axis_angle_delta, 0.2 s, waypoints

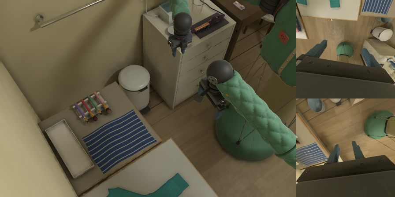R 639 -238 1084, -1 0 -100, -100 0 1, 40. L 739 155 1235, 0 0 -100, 0 -100 0, 110. Base. Camera 1213 573 2224, -23 -47 -85, -90 44 0

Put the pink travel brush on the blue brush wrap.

right position: -0.1 0.1 0.1
left position: 0.0 0.1 0.0; rotation: -0.76 -0.66 -0.02 0.1
base: 5.5 -0.2 1.0
